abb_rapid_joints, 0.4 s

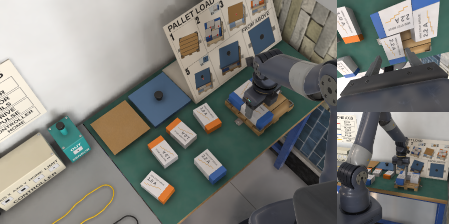R joints -11 33 98 0 49 -20, 461 78 89, 0 0 -100, 51 -86 0, 68. Torso joints 530. Camera -82 361 1108, 49 -1 -87, -14 -99 -7
MoveAbsJ [-10.9,33.1,98.0,0.3,48.8,-20.1], vmax, fine, tool0;
g_MoveTo 68.4;
Set_torso [530.0];

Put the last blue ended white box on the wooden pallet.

MoveAbsJ [-22.6,28.2,101.0,0.1,50.8,-7.6], vmax, fine, tool0;
